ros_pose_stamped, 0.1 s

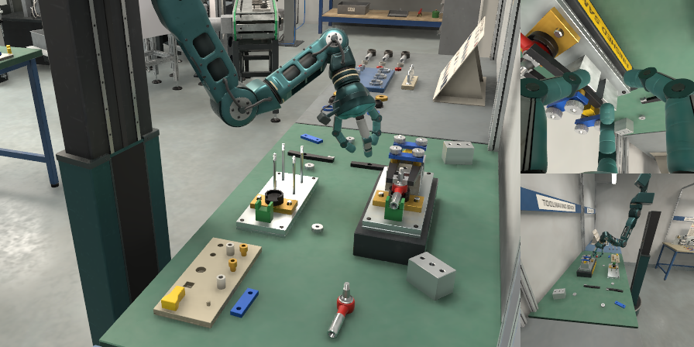R 405 295 187, 22 20 -96, -60 80 3, 44, tips 0 -30 152, 26 15 152, -26 15 153. Base. Camera 825 -875 699, -47 77 -43, 86 51 -2
pose: {position: {x: 0.4048, y: 0.2952, z: 0.1871}, orientation: {x: -0.311, y: 0.939, z: 0.059, w: 0.136}}
gripper: {position: 0.0436}
thumb: {thumb_x: 0.0000, thumb_y: -0.0303, thumb_z: 0.1525}
index: {index_x: 0.0257, index_y: 0.0148, index_z: 0.1521}
middle: {middle_x: -0.0262, middle_y: 0.0151, middle_z: 0.1526}
base: {forward: 0.0000, left: 0.0000, turn_left: 0.000}

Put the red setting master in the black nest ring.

pose: {position: {x: 0.4055, y: 0.2953, z: 0.1866}, orientation: {x: -0.311, y: 0.939, z: 0.059, w: 0.136}}
gripper: {position: 0.0438}
thumb: {thumb_x: 0.0000, thumb_y: -0.0302, thumb_z: 0.1524}
index: {index_x: 0.0261, index_y: 0.0148, index_z: 0.1520}
middle: {middle_x: -0.0259, middle_y: 0.0152, middle_z: 0.1519}
base: {forward: 0.0002, left: 0.0000, turn_left: 0.000}
